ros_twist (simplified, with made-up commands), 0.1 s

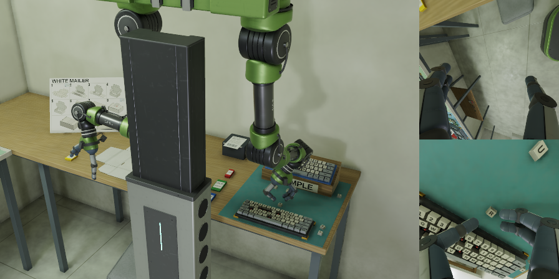R 383 -206 830, 0 1 -100, 67 -75 -1, 32, tips 0 -25 129, 12 24 130, -12 25 130. L 47 524 976, -4 36 -93, -27 -90 -33, 126, tips 0 75 145, 12 -74 147, -12 -74 147. Base. Camera -1126 -686 1933, 78 42 -47, 47 -88 0

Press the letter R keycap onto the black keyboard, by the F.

right_twist: {linear: {x: -0.002, y: 0.004, z: -0.059}, angular: {x: 0.00, y: 0.00, z: 0.00}}
right_gripper: {position: 0.024}
right_thumb: {thumb_x: 0.000, thumb_y: 0.011, thumb_z: 0.000}
right_index: {index_x: 0.000, index_y: -0.016, index_z: -0.002}
right_middle: {middle_x: 0.000, middle_y: -0.013, middle_z: -0.003}
left_twist: {linear: {x: 0.000, y: 0.000, z: 0.000}, angular: {x: 0.00, y: 0.00, z: 0.00}}
left_gripper: {position: 0.126}
left_thumb: {thumb_x: 0.000, thumb_y: 0.000, thumb_z: 0.000}
left_index: {index_x: 0.000, index_y: 0.000, index_z: 0.000}
left_middle: {middle_x: 0.000, middle_y: 0.000, middle_z: 0.000}
cmd_vel: {linear: {x: 0.000, y: 0.000}, angular: {z: 0.00}}
